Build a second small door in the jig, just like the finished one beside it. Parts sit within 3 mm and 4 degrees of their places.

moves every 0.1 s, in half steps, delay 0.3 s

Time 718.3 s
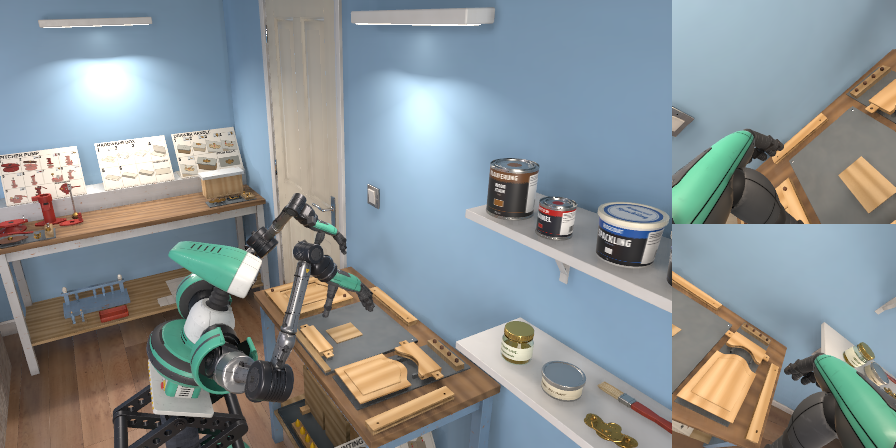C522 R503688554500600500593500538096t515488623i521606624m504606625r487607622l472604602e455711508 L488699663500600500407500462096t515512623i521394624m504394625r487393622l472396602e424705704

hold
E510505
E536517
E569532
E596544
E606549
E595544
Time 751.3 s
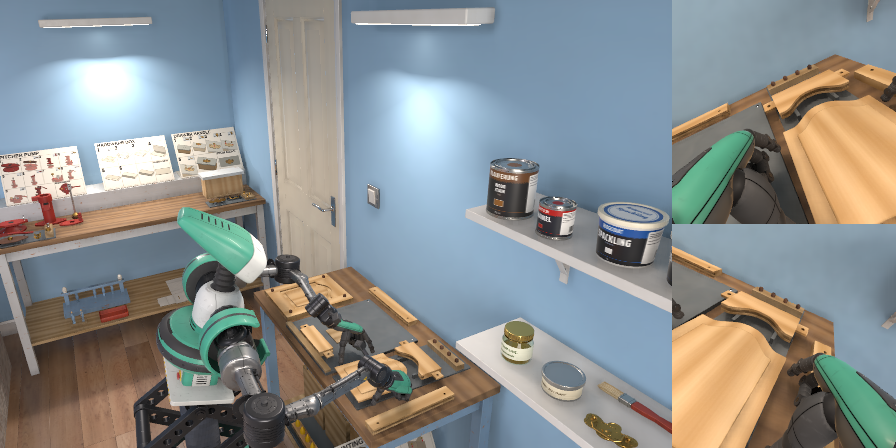C522 R535767559487596526589500545072t515488623i515606623m506543575r490540566l479539560e455716481 L511765607513595473410500456072t515512623i516395623m506456574r490460566l478461559e448725687

R498502499504500501500 L498506499495500496500
R498502499504500501500 L498506499495500496500
R496502499503500503500 L499506498
R496502499503500503500 L501504496496502499500
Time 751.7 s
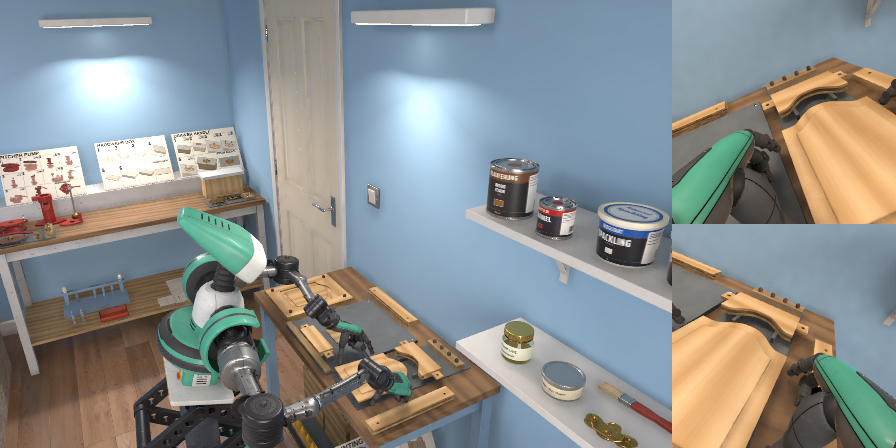C522 R534767559486595528590500544072t515488623i515606623m506543575r490540566l479539560e454716481 L510766606515594470410500456072t515512623i516395623m506456574r490460566l478461559e446727689

R498502499504500501500 L502504492
R498502499504502501500 L504502493
L503502490
R498500499501500502500 L502502492
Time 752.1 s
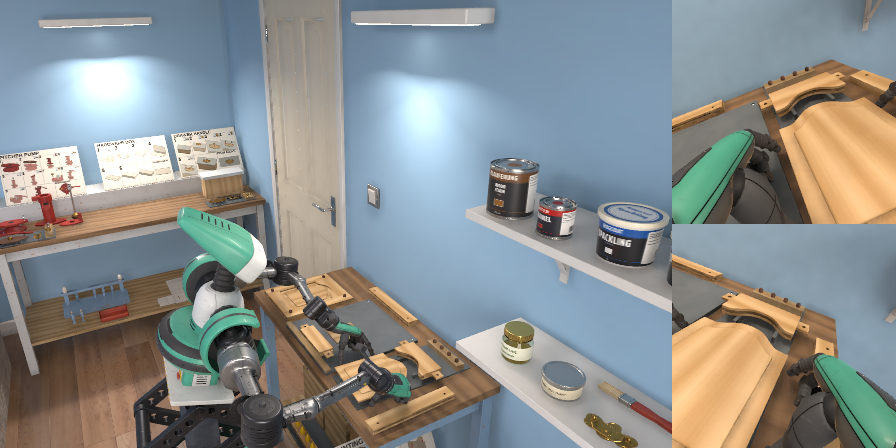C522 R534768559485594531590500544072t515488623i515606623m506543575r490540566l479539560e453716480 L510767605516593467410500457072t515512623i516395623m506456574r490460566l478461559e446728689

R498500499 L502504494e503496497
R498502499502500501500 L501504498
L500502500
R500500500502500501500 L500502500
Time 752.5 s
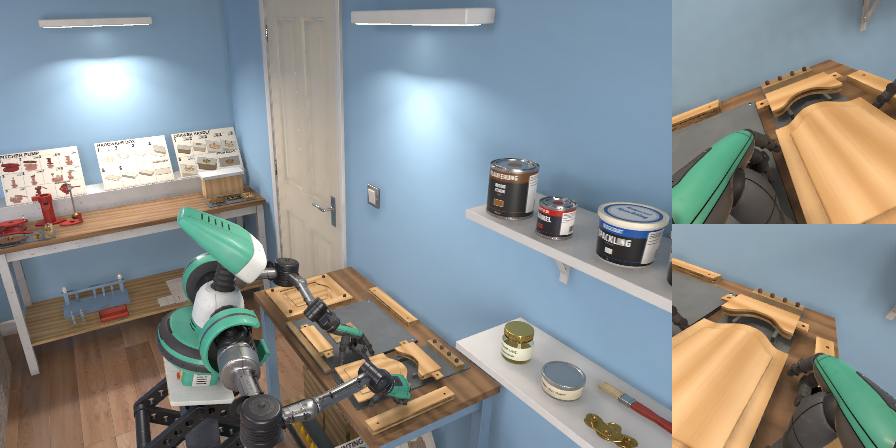C522 R533768559484593533590501543072t515488623i515606623m506543575r490540566l479539560e453717480 L511768604516593466410500457072t514512623i516395623m506456574r490460566l478461559e446729688

Lt501500500
hold
hold
hold
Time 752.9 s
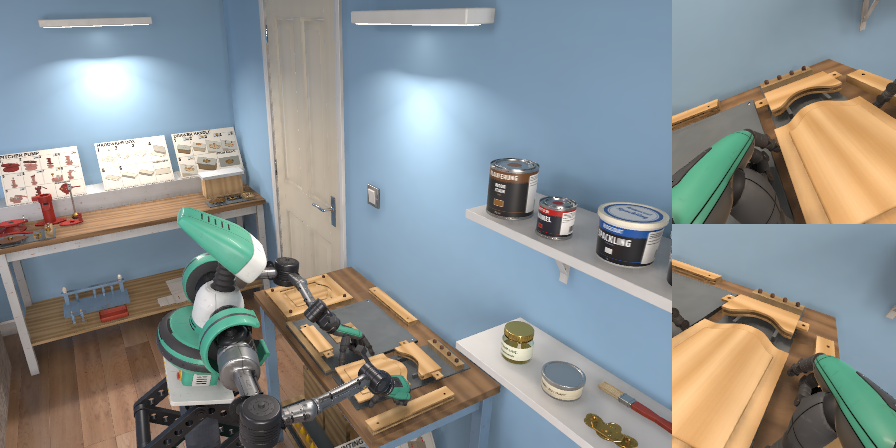C522 R533769559484593534590500543072t515488623i515606623m506543575r490540566l479539560e452717480 L511769604516593466410500457072t515512623i516395623m506456574r490460566l478461559e446729688

hold
Lt501498500
Lt501496500
hold
Lt501496501
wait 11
